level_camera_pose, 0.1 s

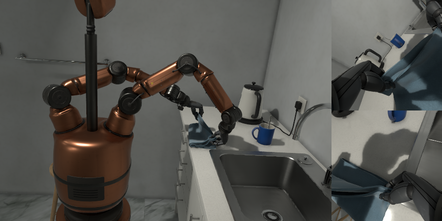R 283 635 1322, -63 54 56, 67 74 3, 1, tips 9 31 105, 15 44 106, 4 46 106, -10 38 101. L 230 598 1496, 33 94 7, -93 34 -17, 0, tips 12 -30 106, 16 -43 106, 3 -41 106, -10 -39 103. Camera 1590, 3 35 93, 100 -7 0
R571659580437554556567574503001t500500500i500500500m500500500r500500500 L557649624533594507407534483000t500500500i500500500m500500500r500500500

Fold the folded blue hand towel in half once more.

R571659580437554556567574503000t505520492i501487495m500494497 L557652624526596505405527483000t503475490i500514494m501507497
